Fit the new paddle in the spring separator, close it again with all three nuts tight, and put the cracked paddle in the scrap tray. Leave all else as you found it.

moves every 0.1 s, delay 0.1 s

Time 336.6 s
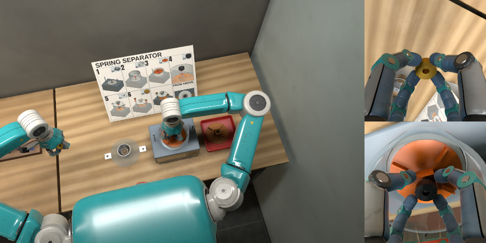C567 R487779357500600500579500438034t500476623i524500624m500524623r476500623e560728361 L381761338500600500401500517020t500516622i515500622m500483622r482500622e334696284

R501498499500446500500e500502500 Li480496488m502523486r521496489
R501498499500447500500 Li480496488m502523487r521496489
R500498500500446500500 Li480496488m502523487r521496489
R500499499500447500500 Li480496488m502523486r521496489
R500499499500447500500 Li480496488m502523486r521496489
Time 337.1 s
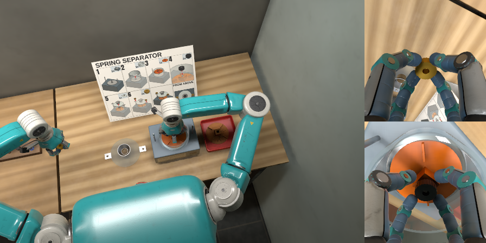C567 R487778357500600499597500523034t500476623i524500624m500524623r476500623e560729361 L381760338500600500401500517020t500516622i515500622m500483622r482500622e334696284

R500498499500446500500 Li480496488m502523486r521496488
R500498500500447500500 Li480496488m502523486r521496488
R501499500500447500500 Li480496488m502523487r521496489
R500499500500446501500e501502500 Li480496488m502523487r521496489
R500499499500446501500 Li480496488m502523486r521496489
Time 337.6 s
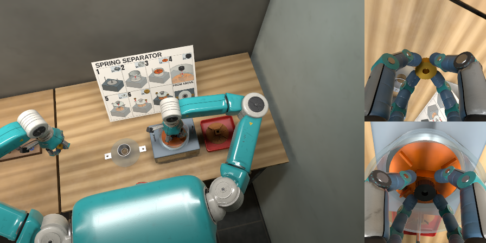C567 R488778357501600499524501597034t500476623i524500624m500524623r476500623e559732361 L381760338500600500401500517020t500516622i515500622m500483622r482500622e334696283

R500498499500447500500 Li480496488m502523486r521496489
R500498499500447500500 Li480496488m502523486r521496488
R500498499500447500500 Li480496488m502523487r521496489
R501499499501446500500 Li480496488m502523487r521496489
R500500499500447500500 Li480496488m502523486r521496489
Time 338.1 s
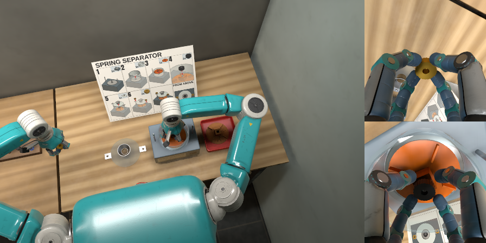C567 R488778357501600500432500574034t500476623i524500624m500524623r476500623e559735362 L381760338500600500401500517020t500516622i515500622m500483622r482500622e334696283

R500499499500455500500 Li480496488m502523486r521496489
R500499500500465500500e500500500 Li480496488m502523486r521496488
R501499500500479500500 Li480496488m502523487r521496489
Li480496488m502523487r521496489
R500498499 Li480496488m502523487r521496489
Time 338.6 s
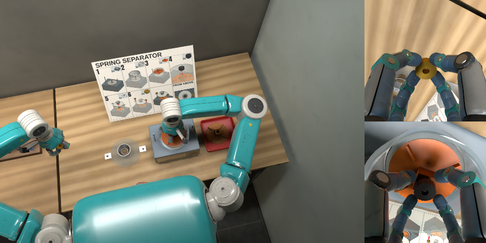C567 R488778357500600500402500519034t500476623i524500624m500524623r476500623e559736362 L381760338500600500401500517020t500516622i515500622m500483622r482500622e334696283

Li480496488m502523486r521496489
Rt500502500i496500499m500498500r501500500 Li480496488m502523486r521496489
R500499499t500505500i494500499m500495500r509500500 Li480496488m502523486r521496489
Li480496488m502523486r521496488
Rt500505500i495500500m500495500r504500500 Li480496488m502523486r521496488
Rt500501500i501500500m500495500r502500500 Li480496488m502523487r521496489
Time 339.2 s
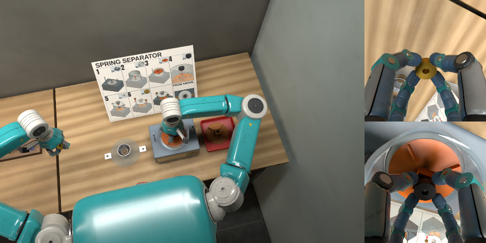C567 R488778357500600500402500520027t500480623i520500623m500520623r482500623e559736362 L381760338500600500401500517020t500516622i515500622m500483622r482500622e334696283

Rt500502499i498500499m500498499r503500499 Li480496488m502523487r521496489
Rt500508496i489500495m500490495r513500494 Li480496488m502523486r521496489
Rt500515493i480500490m500482490r521500489 Li480496488m502523486r521496489
Rt500517491i476500487m500478487r524500486 Li480496488m502523486r521496489
Li480496488m502523487r521496489
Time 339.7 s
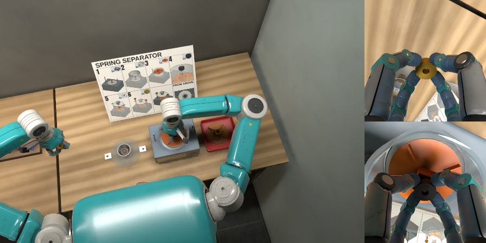C567 R488779357500600500402500520021t500482623i518500622m500517622r483500623e559736362 L381760338500600500401500517020t500516622i515500622m500483622r482500622e334696283

Rt500512494i482500491m500484492r518500490 Li480496488m502523487r521496489
Rt500511495i484500492m500486493r517500492 Li480496488m502523486r521496488
Li480496488m502523486r521496489
Li480496488m502523486r521496489
R500498499501506500500 Li480496488m502523486r521496489
R500498499501514500500 Li480496488m502523486r521496489
R500499499500524500500 Li480496488m502523486r521496489
R500499499500533500500 Li480496488m502523486r521496489
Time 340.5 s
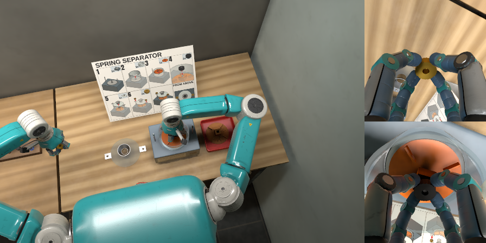C567 R488779357501600501404500529021t500482623i518500622m500517622r483500623e559735362 L381760338500600500401500517020t500516622i515500622m500483622r482500622e334696283

R500499499500541500500 Li480496488m502523486r521496489
R500498499500547500500 Li480496488m502523486r521496489
R500498499500551500500 Li480496488m502523486r521496489
R499499499500551500500 Li480496488m502523486r521496489
R500498499500551501500e501495499 Li480496488m502523486r521496489
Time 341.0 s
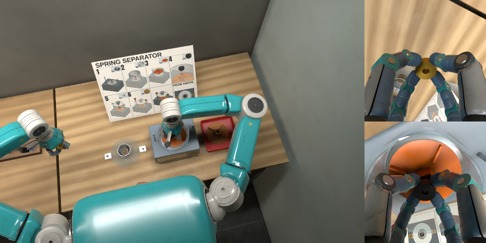C567 R488779357501600500452501588021t500482623i518500622m500517622r483500623e559734362 L381760338500600500401500517020t500516622i515500622m500483622r482500622e334696283

R500498499500551501500t500512494m500485493r519500490 Li480496488m502523486r521496489
R500498499500552500500t500514493i481500490m500483491r521500488 Li480496488m502523486r521496489
R500498499500552500500t500512494i483500491m500485492r519500489 Li480496488m502523486r521496489
R500499499501552500500t500513493i481500490m500482491r521500488 Li480496488m502523486r521496489
R500498499501551500500t500512494i483500491m500485492r519500490 Li480496488m502523486r521496489
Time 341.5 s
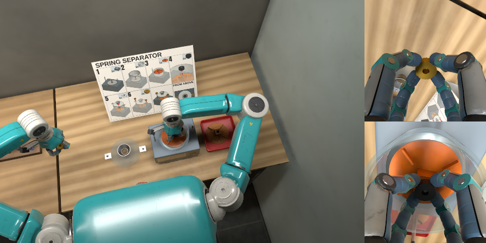C567 R488779357500600499544501590021t500482623i518500622m500517622r483500623e559732361 L381760338500600500401500517020t500516622i515500622m500483622r482500622e334697283

R500498499500551500500t500511495i484500492m500486493r517500491e500494499 Li480496488m502523486r521496489
R500499500500551500500 Li480496488m502523486r521496489
R499499500500552500500 Li480496488m502523486r521496489
R499499500500552500500t500512494i483500491m500485492r519500490 Li480496488m502523486r521496489
R500499500500552500500t500513493i481500490m500482491r521500488e500494499 Li480496488m502523486r521496489
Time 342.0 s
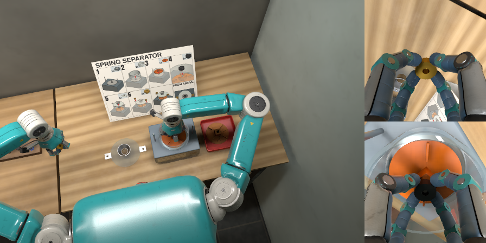C567 R488779357500600499600500507021t500483623i518500622m500517622r483500623e560729361 L381760338500600500401500517020t500516622i515500622m500483622r482500622e334696283

R500499500501551500500t500515492i479500488m499480489r523500486 Li480496488m502523486r521496489
R500499500501552500500i478500487m499479488r524500485 Li480496488m502523486r521496489
R500499500500552500500 Li480496488m502523486r521495489
R500499500500552500500 Li480496488m502523486r521495489
R500499500500551500500e499494499 Li480496488m502523486r521495489
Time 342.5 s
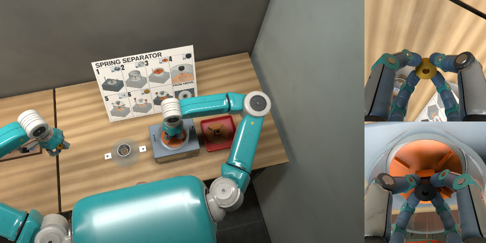C567 R488779357499600500571500429021t500483622i517500622m500517622r484500623e560727361 L381760338500600500401500517020t500516622i515500622m500483622r482500622e334696284

R500499500500552500500 Li480496488m502523486r521495489
R500499500500552500500 Li480496488m502523486r521495489
R500499499500552500500 Li480496488m502523486r521495489
R501499499500552500500 Li480496488m502523486r521495489
R501499499500551500500t500512494i483500491m499485492r519500490e499491498 Li480496488m502523486r521495489
